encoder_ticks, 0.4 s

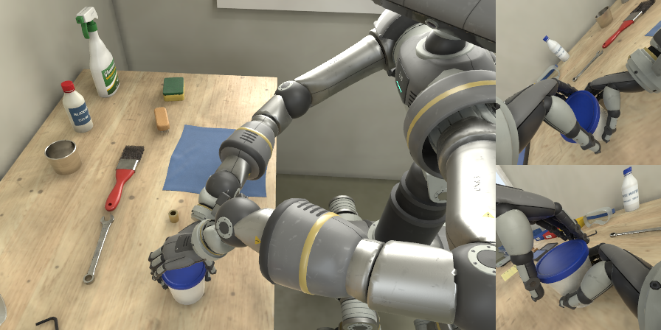R joints 80 -13 -85 52 -122 12 -99, 618 360 38, -22 88 -42, 97 24 0, 67, tips 13 -2 104, 18 77 105, 3 78 105, -10 78 102, -24 81 89. L joints -43 108 45 108 66 -41 45, 617 356 80, 5 0 -100, -100 6 -5, 81, tips 12 14 102, 18 -90 104, 3 -84 105, -11 -82 102, -24 -81 89. Torso joints 216. Camera 483 703 696, 4 -71 -70, -100 -6 1
2953,1895,1077,2635,656,2189,916,67,13,-2,104,18,77,105,3,78,105,-10,78,102,-24,81,89,1559,3275,2563,3282,2797,1587,2563,81,12,14,102,18,-90,104,3,-84,105,-11,-82,102,-24,-81,89,216

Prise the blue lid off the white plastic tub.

2955,1894,1074,2632,662,2187,914,50,13,14,105,18,70,106,3,73,105,-10,72,102,-23,75,91,1558,3276,2563,3281,2798,1587,2562,66,14,-28,104,17,-69,108,3,-73,106,-11,-77,103,-24,-82,88,215
